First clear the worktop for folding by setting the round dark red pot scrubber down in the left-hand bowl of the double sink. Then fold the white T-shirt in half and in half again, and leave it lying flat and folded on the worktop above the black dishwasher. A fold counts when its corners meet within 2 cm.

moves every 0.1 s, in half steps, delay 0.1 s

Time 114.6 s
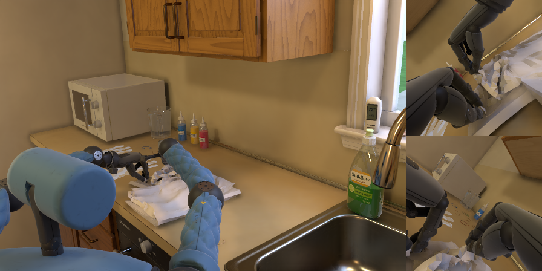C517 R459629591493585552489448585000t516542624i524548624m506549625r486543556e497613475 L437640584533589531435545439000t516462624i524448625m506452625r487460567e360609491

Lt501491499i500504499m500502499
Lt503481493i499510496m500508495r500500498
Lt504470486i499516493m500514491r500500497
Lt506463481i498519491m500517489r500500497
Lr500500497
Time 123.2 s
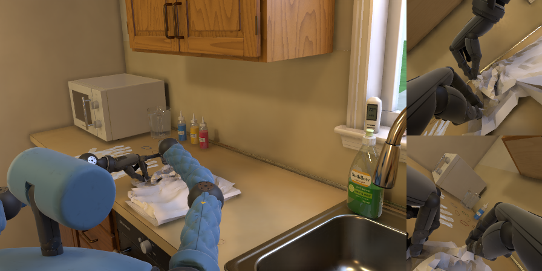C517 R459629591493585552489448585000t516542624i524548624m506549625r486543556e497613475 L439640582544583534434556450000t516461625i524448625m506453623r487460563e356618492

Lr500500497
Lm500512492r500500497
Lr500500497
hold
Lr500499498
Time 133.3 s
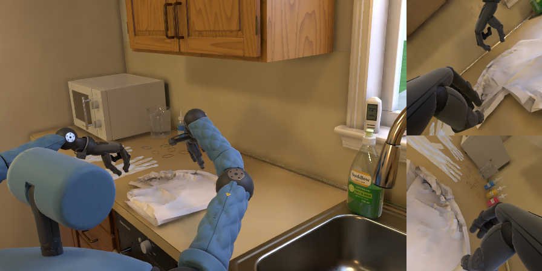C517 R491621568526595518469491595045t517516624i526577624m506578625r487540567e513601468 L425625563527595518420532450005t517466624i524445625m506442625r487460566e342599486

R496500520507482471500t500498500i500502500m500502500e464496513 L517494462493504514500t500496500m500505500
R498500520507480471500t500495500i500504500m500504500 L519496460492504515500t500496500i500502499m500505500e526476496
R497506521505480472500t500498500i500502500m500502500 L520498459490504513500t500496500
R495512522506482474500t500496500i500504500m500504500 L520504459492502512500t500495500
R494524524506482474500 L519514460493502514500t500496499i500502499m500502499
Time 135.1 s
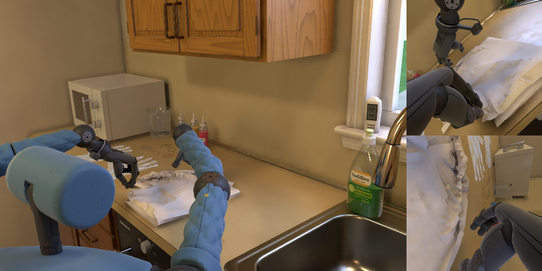C517 R490629582556573539441502581057t516510624i527584624m506584625r487540567e502605472 L433630546507600504413508452000t517460623i524448625m506450624r487459561e349591484

L500498497
hold
L500500497
R499508496499500498500 L496508498
R500518497 L493518498501502502500e503506503
R501528502 L494524500e502512506
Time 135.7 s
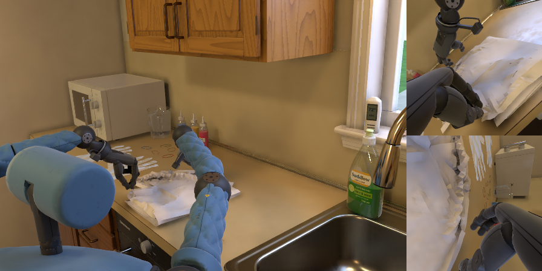C517 R490631582557573538441503581057t516510624i527584624m506584625r487540567e501605472 L433632546507600504413508452000t517460623i524448625m506450624r487459561e349591484

R504534505 L499526498500500500500e505514509
R504530505 L500522497t501492498i499508498m500504498r500500501e504514507
R503526503 L499516496t503480492i499514495m500510495r500500501
R503518500 L500510497t504470485i498519492m500514492r500499499
R502508496 L500504497t505470484i498519491m500513492r500500497
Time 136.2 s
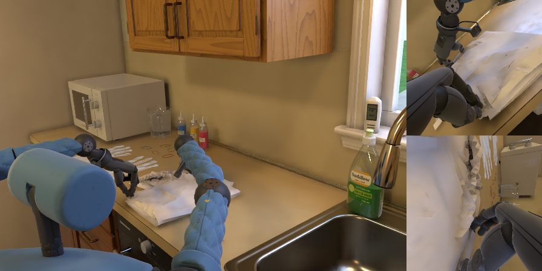C517 R491639584557573538441504581057t516510624i527584624m506584625r487540567e501611474 L432638546507600504413508452000t516458623i524450625m506453623r487459562e348593485

R505502490 L502500493r500500497
R507500486 L504498489t505471485r500499497
R508498485 L504498486r500499498
R510498484 L504498483
R508498485 L503496485
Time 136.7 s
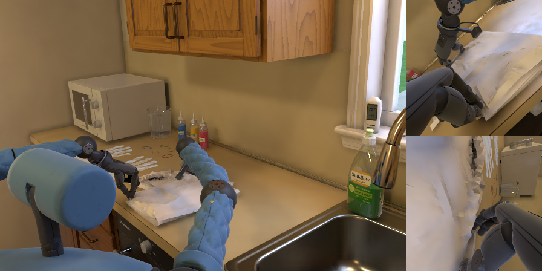C517 R492640582556573538441503581057t516510624i527584624m506584625r487540567e506611473 L433639544507600504413508452000t516457622i524450625m506453623r487458557e347592484

R505500488 L500496487
R502502493 L497498490r500499499
R500504494i500499500 L495498491
R500504494 L494498490
L492498488
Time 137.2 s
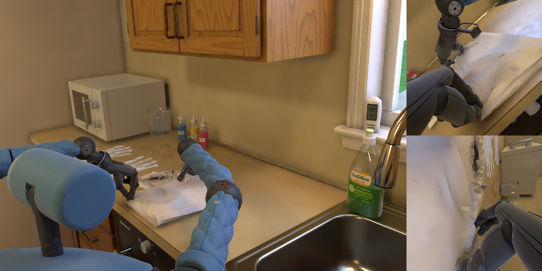C517 R493641581556573539441503581057t516510624i527584624m506584625r487540567e508611472 L432639541507600504413508452000t516457622i524450625m506453623r486457556e345592483

L493498492
Ri500498501 L496498495
R499496496 L499494496
R498488494 L499486496
R498470491 L498470501
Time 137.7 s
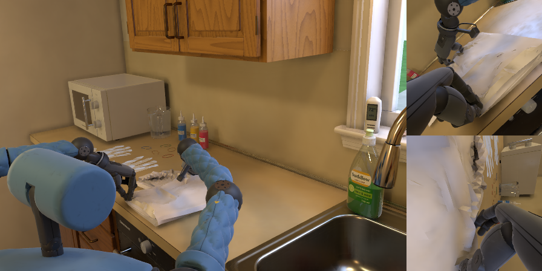C517 R493640581556573538441503581057t516510624i527583625m506584625r487540567e508611472 L431639540507600504413508452000t516457622i524450625m506453623r486457556e344591483

R498454489e486476496 L497458505
R496444483i500500499 L497450508
R495444478i500501499 L495452512
R497466484 L495470510t504477490i499514494m500508495
R499486493 Lt503483492i499508495m500504497r500499498
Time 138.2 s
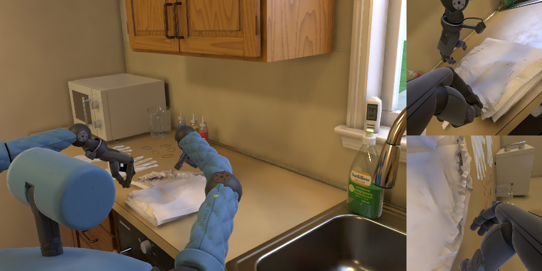C517 R492628578557573538441503581057t516510624i527583624m506584625r487540567e508604470 L430628544507600504413508452000t516457622i524450625m506453623r486457556e346589482

Lt502490495i500504497m500501499
Lt501495497i500502498m500499500r500499498
Lt500502500i500501500m500497501
Li500501500r500501502
Li500501500m500498501r500501504
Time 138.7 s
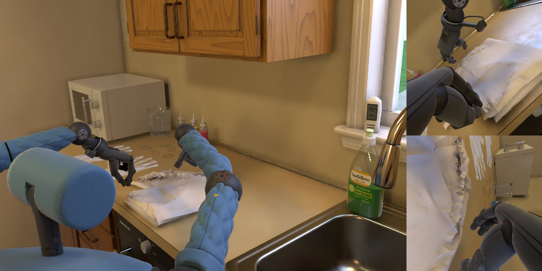C517 R492628578557573538441503581057t516510624i527583624m506584625r487540567e508604470 L430628544507600504413508452000t516458622i524447625m506450624r486456555e346589482

R500498497 Lr500502505
hold
Lr500501502
Lm500501500
Lr500500501
R500500497 L504498499503498495500t500501500i500500499m500499500r500500501
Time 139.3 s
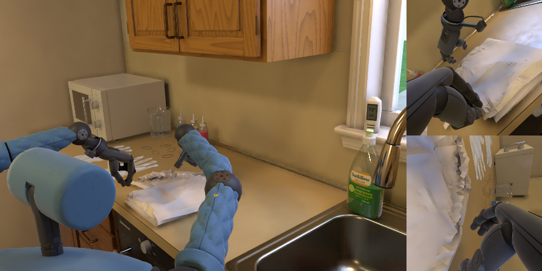C517 R492628578557573538441503581057t516510624i527583624m506584625r487540567e508604470 L430628544507600504413508452000t516459622i524447625m506449624r487459560e346589482

R502504499 L515498503510494487500t500506501i501494501m500493501r500501503
R503510500 L528500508514490480500t500512501i501490501m500487501r500501505e494502500
R503516503 L544504515516490476500t500512501i501486501m500487501r500501505e510504505
R503520503 L554512520518488474500i501491500m500491500r500500504
R503526503500498500500 L554522520516488473500
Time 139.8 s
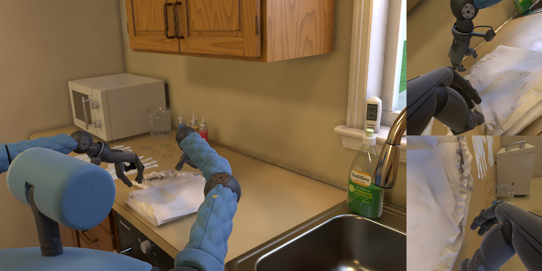C517 R493632580557573538441504581057t516510624i527583624m506584625r487540567e507606471 L440629548524596517420529447020t516471623i525435626m506435625r487460566e346589482

R503528503 L546530516515490477500i500499499
R503528500 L535538510513492481500t501500500i500501499m500500499
R502526499 L524538503508494488500
R502520499 L510534499503498495500e518508506
R500514497 L502524496e506522513
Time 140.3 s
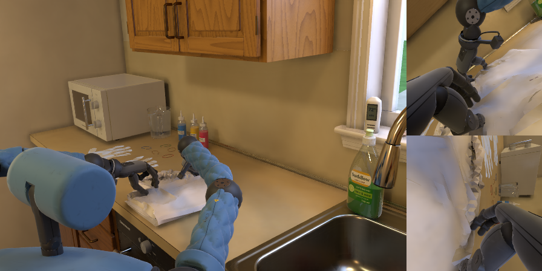C517 R493639581556573539440503580057t516510624i527583624m506584625r487540567e508610472 L449638552535589527429545446021t517472623i525435625m506434624r487460567e353586482

Le501518510
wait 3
Ri500501501
L500502497t499502501
R500500497
L502502496
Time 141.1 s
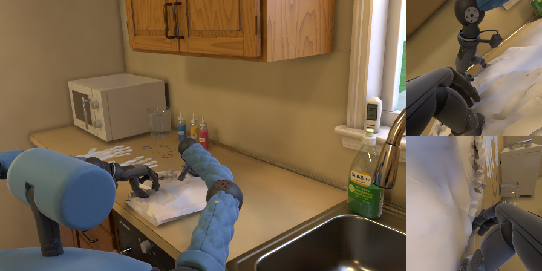C517 R493640581556573539440503580057t516510624i527583625m506584625r487540567e509611472 L449640552536589527429545446020t517471623i525435625m506434624r487460567e353588483

hold
R503502497i500502500 Lt500503501
R504502499 L500504497t500503501
R506500500i500502499
R507500502
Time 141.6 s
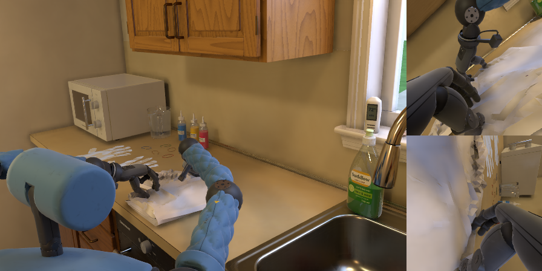C517 R494640581556573539440503580057t516510624i527584625m506584625r487540567e508611472 L449640552536589527429545446020t517471624i525435625m506434624r487460567e353588483

R507500502 Lt500504500
R506498500
R504496499
L499502496t499504501
Ri500499501
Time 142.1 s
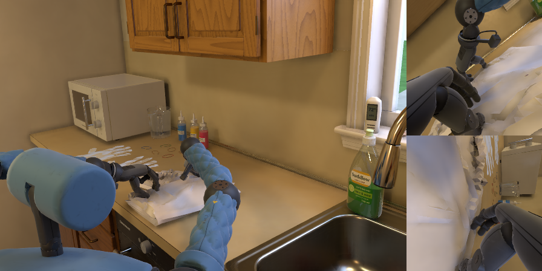C517 R495640582556573539440503580058t516510624i527585624m506584625r487540567e507611472 L449640552536589527429545446020t517471623i525435625m506434624r487460567e353588483

Lt499504501
Lt499505501
R499496496 L500500494
R499486496 L500492497
R498476494 L499480496
R494464490498502504500 L495468494
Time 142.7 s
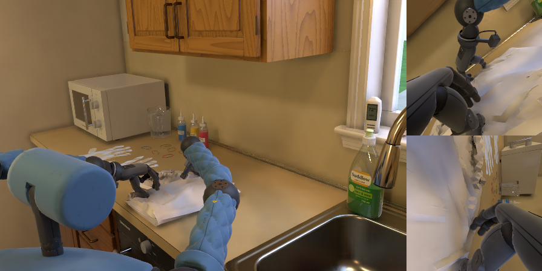C517 R495638583556573539440503580057t516510624i527584625m506584625r487540567e506610472 L449639552536589527429545445024t516475624i525435625m506434624r487460567e352588483

R487460485497504508500 L493462492t500499499
R479466479493506516500 L488470492t501497499
R469474474488510526500 L482480494
R464478467485512529500 L479484494
R460480466483512530500 L478486493t500499500
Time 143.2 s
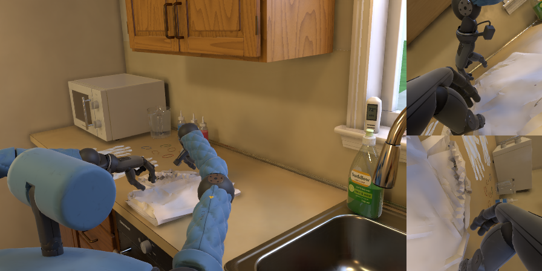C517 R490631578546584530445501584057t516510624i527584625m506584625r487540567e503606472 L446632551536589527429545446022t517473623i525435625m506434624r487460567e348588482

R462482464485512531500 L477488491
R460488463485512531500 L476490494e482504497
R458498457485512531500 L478494493
R454508452485512531500 L478500493
R454516450485512531500e533510493 L478504493
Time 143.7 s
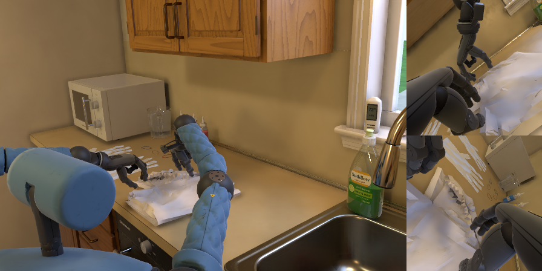C517 R477629568522597513455499589057t516510624i527584625m506584625r487540567e503604472 L439630550536589528429545446021t517472623i525435625m506434624r487460567e342588480

R453520451485510529500e530514492 L478506493
R459520459488508523500 L481512493
R469526466492506518500 L486522493
R482530479493504511500 L492532497
R490530488 L496536495e501514507
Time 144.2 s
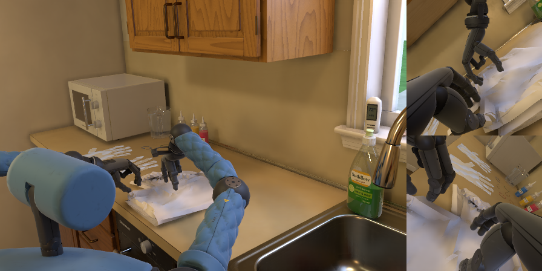C517 R466636557501600501463500593057t516510624i527584625m506584625r487540567e513608470 L434634550536589527429545446021t517472623i525435625m506434624r487460567e337588479

R493526492 L499530496e503522513
R496516495 L500520494e499518508
R499506496 L500508494e501514507
hold
hold
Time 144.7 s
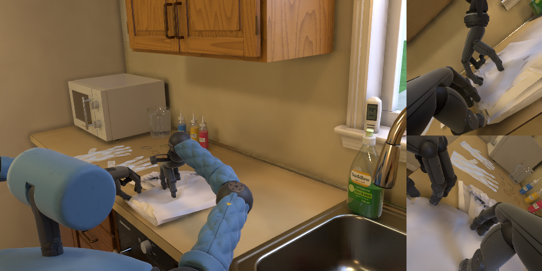C517 R465641556500600500463500593057t516510624i527584625m506584625r487540567e515611470 L434640550536589527429545446021t517472623i525435625m506434624r487460567e337591481

hold
hold
R500498497
L502500493
hold
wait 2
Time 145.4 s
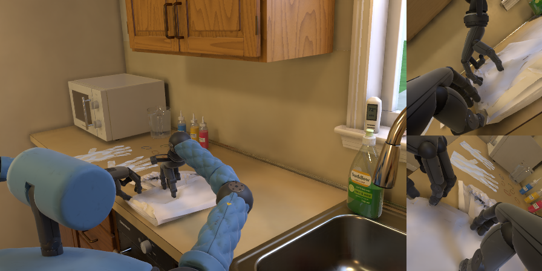C517 R465641556500600500463500593057t516510624i527584625m506584625r487540567e515611470 L434641549536589527429545446021t517472623i525435625m506434624r487460567e337591481

hold
L502500496
R500500497 L502502496
L503502497
R500500497 L503502497
L500502494
R500502497i500500499 L499502490
L498502486
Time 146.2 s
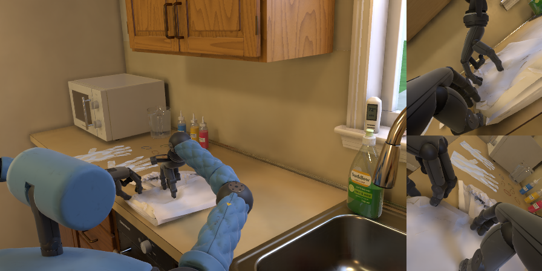C517 R465642556500600500463500593057t516510624i527584625m506584625r487540567e515611470 L434641549536589527429545446020t516471623i525435625m506434624r487460567e337591481

Rt501500500 L497502484t501502501
L494504484t501503501
Ri500499500 L494506484t501504501
L493506485
L494506487t500507501
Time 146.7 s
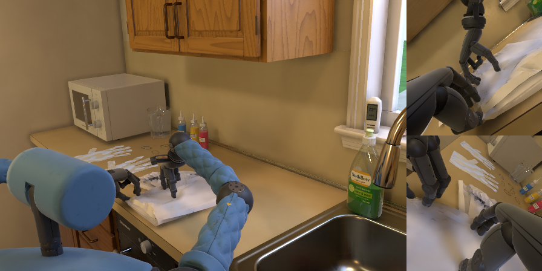C517 R465642556500600500463500593057t517510624i527584624m506584625r487540567e515611470 L433642546536589528429545446017t517468623i525435625m506434624r487460567e334592480

Lt500508502
Lt500510502
Ri500500501 L499506496t500511502
Lt500511502
Lt500512502
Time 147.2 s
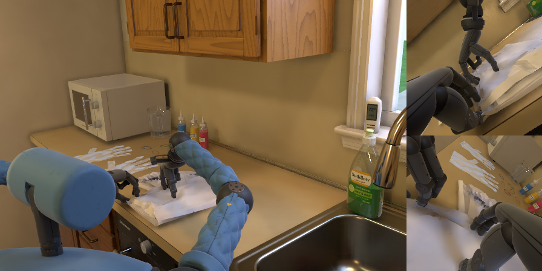C517 R465642556500600500463500593057t517510624i527584625m506584625r487540567e515611470 L433642545536589528429546446016t517467623i525435625m506434624r487460567e333593480

Lt500513502
L500498497500500500500t500514502
L500494497t500515502
L499492498t499513502e503504503
L497480503e503504503
L496468511500498500500t499507501e507498502
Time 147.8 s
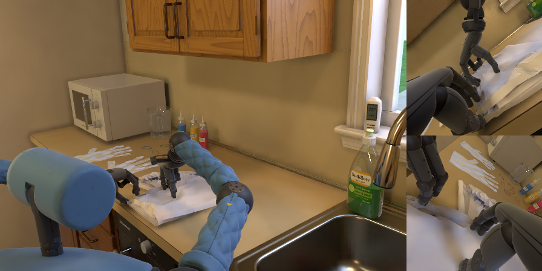C517 R465642556500600500463500593057t517510624i527583625m506584625r487540567e515611470 L433640545536589527429545446026t517477624i525435625m506434624r487460567e333592480

Ri500500499 L499460533502496499500t500498500
L500462558502496499500t500492499
L498468578502494499500t500491498
L502472588503492497500t500493499
L510478594503492497500
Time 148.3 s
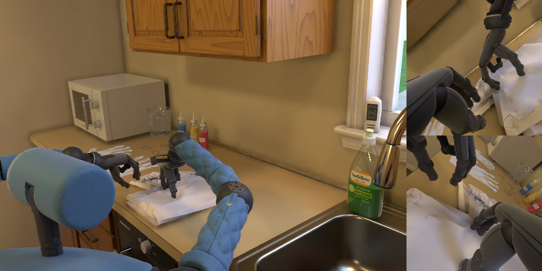C517 R465642556501600500463500593057t517510624i527584624m506584624r487540567e515611470 L432630563536588530433547443022t517473624i525435625m506434624r487460567e339598485

L517486594503494497500
L521494580504496499500
L519498560504496499500
L519498550504496499500
L515498545
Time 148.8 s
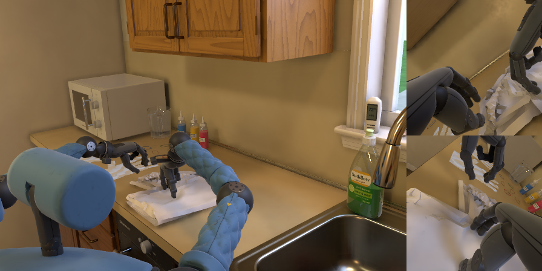C517 R465642556500600500463500593057t517510624i527584624m506584624r487540567e515611470 L437629582536588532435548441021t517472624i525435625m506434624r487460567e357609491

L513500534502496499500
Ri500499501 L509500516e615510483
L503502503e588500480
Rt500500499 Le549500487
hold
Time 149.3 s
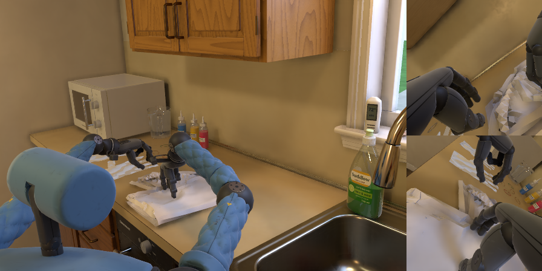C517 R465642556500600500463500593057t517510624i527583625m506584625r487540567e515611470 L440630590536587533436549441021t517472624i525435625m506434624r487460567e383611489

hold
hold
hold
Rt500500501 L492490497504494499500e461514515
R500500497500500500500i500500499 L492492494506492498500e414528526
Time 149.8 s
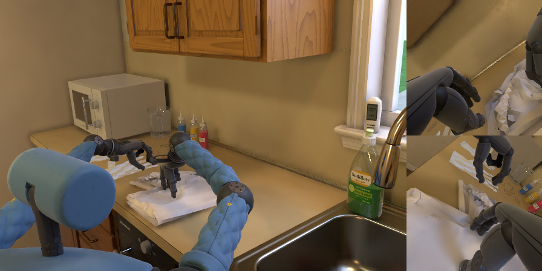C517 R465642556500600500463500593058t517510623i527583625m506584624r487540567e515612470 L440629590536587534437549440021t517472624i525435625m506434624r487460567e385611488

L493502485505492496500
L497512484502494496500
L501500489505492493500
L499506493509486492500
L500516497511480491500
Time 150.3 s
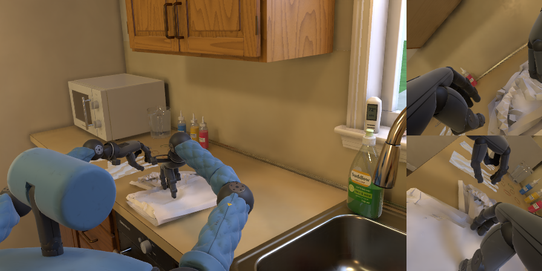C517 R465642556500600500463500593057t517510624i527583624m506584624r487540567e515612470 L438631590535583543446556437021t517472624i525435625m506434624r487460567e363616492

Rt501501500 L500522497509480489500e480512501
L502522496509482489500e487526503
L502526496509486492500e495530504
L502528496
L500524494
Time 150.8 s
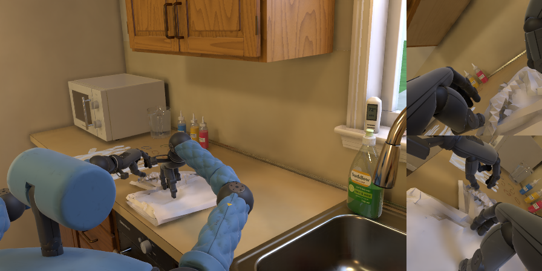C517 R465642556500600500463500593057t517510624i527583624m506584624r487540567e515612470 L439637591534577554458564435021t517472624i525435625m506434624r487460567e359619492

L499514496
hold
Ri500500501
hold
Rt500500501
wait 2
Rt500498500i500501500 L498498494
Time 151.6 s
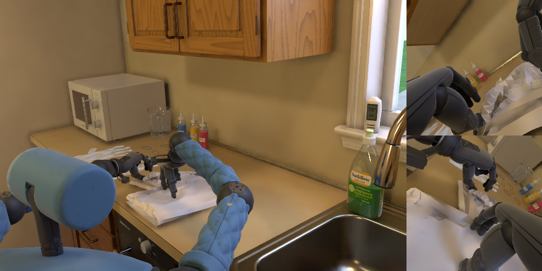C517 R465642556500600500463500593057t517510624i527583625m506584624r487540567e515612470 L439639591534577554459564435020t517472624i525435625m506434624r487460567e358621493

Rt500503499i500498500m500497500r500500499
Rt500510498i500495499m500494499r500500497 L499498496
Rt501518498i499491499m500491499
Rt501513499m500492499r500500497
Rt500507500i500494500m500494500r500500497
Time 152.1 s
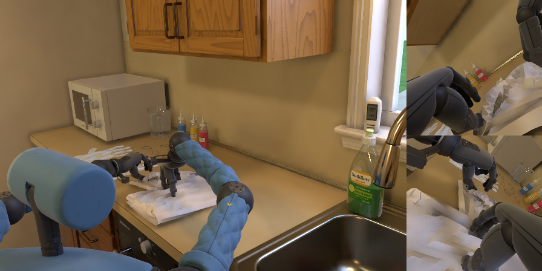C517 R465642556500600500463500593038t517522623i526577624m506576624r487540564e515612470 L439639591534577554459564435020t517472624i525435625m506434624r487460567e358621493

Rt500502500i500495500m500496500r500500497
Rt499500500r500500497 L499500496
Rm500498500r500501498 L499502496
L499502496
Rt500499500r500501501 L497502497
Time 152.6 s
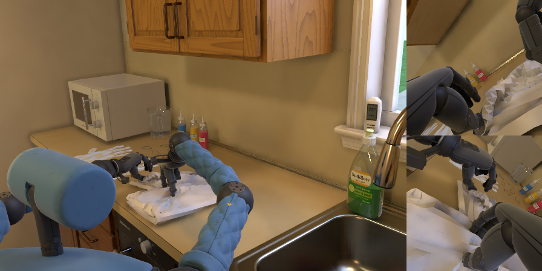C517 R465642556500600500463500593034t517522623i526574624m506572624r487541560e515612470 L439640591534577554459564435020t517471624i525435625m506434624r487460567e358622493

Rr500500502 L497502500t500501500
Rr500500503 L493504504
Rt500499500 L491502508
Rr500500502 L488502510t499503500
Ri500499500r500499502 L485502510
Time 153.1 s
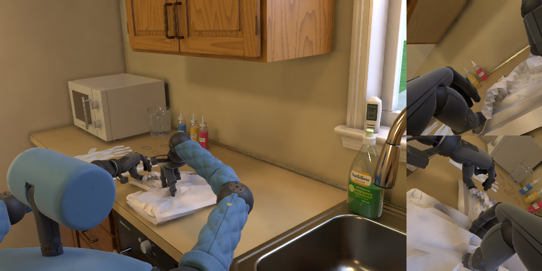C517 R465642556500600500463500593035t517521623i526573624m506572624r487541563e515612470 L437640593534577554459564435019t518470623i525435625m506434624r487460567e359621493

L484500511t498504500
Rm500500501 L484500511t498505501
Rr500500501 L485500510t498505501
L485498507
Rt500499500 L489500502t498504501
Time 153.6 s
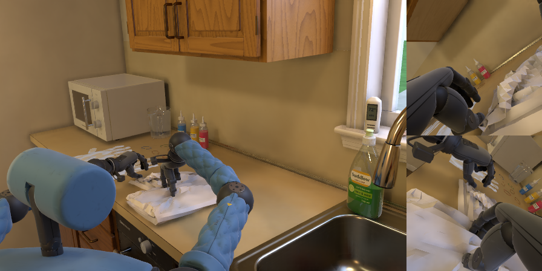C517 R465642556500600500463500593035t517521623i526573625m506572625r487540565e515612470 L433641597534577554459564435020t517472623i525435625m506434624r487460567e361620493

L496500495502500499500
hold
hold
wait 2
L499486493t499497500i500504500m500504500
L499470493t500496500i500505500
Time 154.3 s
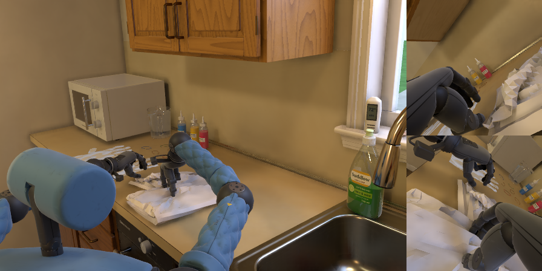C517 R465642556500600500463500593036t517521623i526573624m506572625r487540565e515612470 L433640598535576554459565436021t517472624i525435625m506434624r487460567e361620493

L502452487t500495500m500504500
L507446481t501495500i500505500m500504500
L516458463t500496500i500505500m500504500
L525476447t500495500i500505500m500504500
L535490436t500495500i500505500m500504500
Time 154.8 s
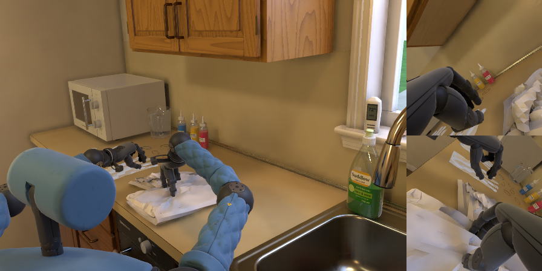C517 R465642556500600500463500593036t517520623i526573624m506572625r487540565e515612470 L434630594535576554459565436009t517466624i525442625m506441624r487460567e359615492

L544500428t500495500i500505500m500504500
L543516434t500495500i500504500m500504500e494516502
L538528449t500496500m500504500
L526540469t501495499i500504499m500502500r500500499
L514546488t502484494i499509497m500507497r500500497
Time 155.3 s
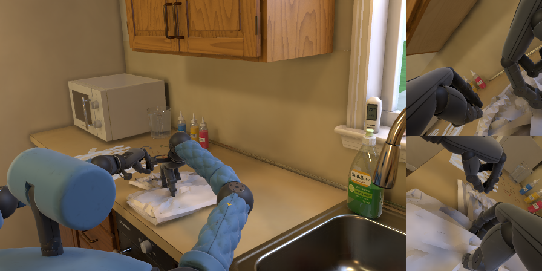C517 R465642556500600500463500593036t517520623i526573624m506572625r487540565e515612470 L446634578535576555459565436000t517460624i524447625m506447624r487460567e354619492

L502536509500498500500t503474488i499515494m500511494
L497518524503498497500t502482493i499511496m500507496r500500497
L495506534t505473486i499517492m500511493r500500497
L493502541506498498500t505470484i498519491m500512493r500500497
L494498542506498498500r500500497
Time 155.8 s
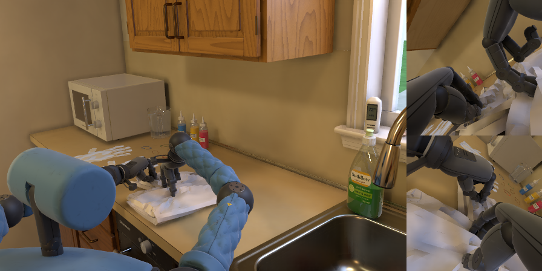C517 R465642556500600500463500593036t517520623i526573624m506572625r487540565e515612470 L446641584535575556461566436000t516456623i524449625m506451623r487460562e359624493

L493500541506498498500r500500497
L493494538506498498500
L493494535503498497500r500499497
L491476526503498497500
L492458512
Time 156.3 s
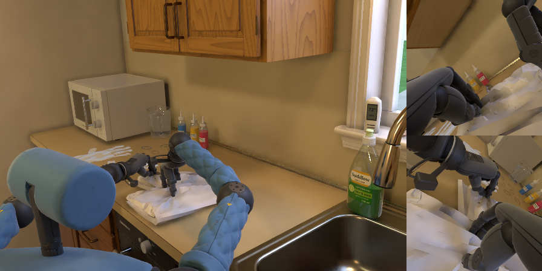C517 R465642556500600500463500593036t517520623i526573624m506572625r487540565e515612470 L444641594535572559463569438000t516455622i524449625m506451623r487459559e366624493

L494452502r500499499e517462496
L495458497e513466497
L495474497r500499499e512480495
L498488494e510494497
Lt505474486i499516492m500510494e507504499
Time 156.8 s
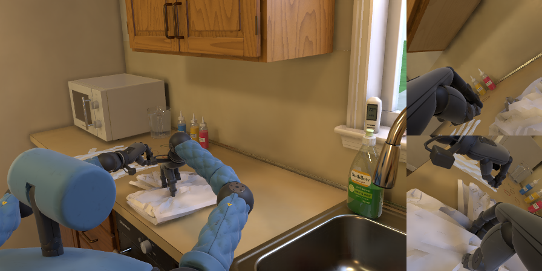C517 R465642556500600500463500593036t517520623i526573624m506572625r487540565e515612470 L443631597536571560464570439000t516455622i524449625m506451623r486458557e369615492

hold
Lt505476488i499514493m500509495r500499499
Lt503483492i499511495m500506497r500499498
L498498491t502491495i499507497m500502499r500499498
L497500490t500499499i500503499m500498501r500499498
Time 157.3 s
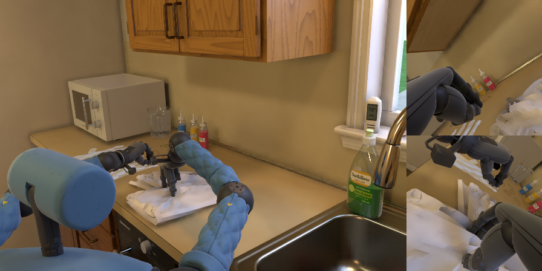C517 R465642556500600500463500593036t517520623i526573624m506572625r487540565e515612470 L443631597536571560464570439000t516455622i524448625m506450623r486457555e369615492

L497500490t500501500i500501500m500497502r500500501
Lt500500499m500497501r500501503
Lt500500499r500502505
Lm500499500
Lr500501503
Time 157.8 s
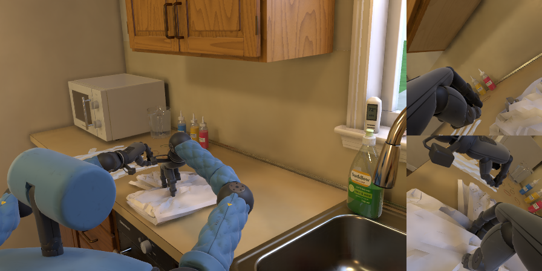C517 R465642556500600500463500593036t517520623i526573624m506572625r487540565e515612470 L443631597536571560464570439000t516458622i524447625m506447624r487458558e368616492

R500502497t500496500i500504500m500504500r500500501 Lr500500502
Rt500490501i501510501m500510501 Lm500501500
Rt500487500i501513500m500514500r500500501 Lt501498500r500500501
Rt500488500i501512500m500513500
Rt500490500i501509500m500511500
Rt500492500i501505500m500508500 Li500502499
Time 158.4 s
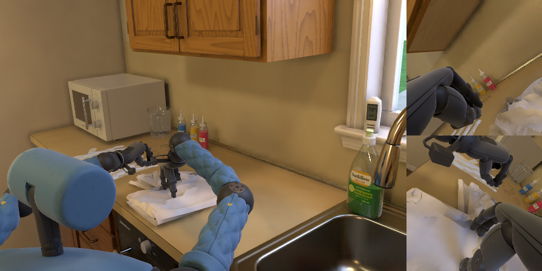C517 R465642556500600500463500593059t517510623i527586625m506584624r487540566e515612470 L443631597536571560464570439000t516459622i524448625m506447624r487459561e368616492

Rm500507500 Lt501497499m500501499
R499500496t500501500i500499499m500499500 L498498491
R499492496t500504500i500496500m500496501 L497498487
R500484497t500505500i500499500m500498500 L492496481m500501500
R502474499502500499500t501514500i500494501m500494500r500500498 L489492472t501500500i500499500m500499500r500501502
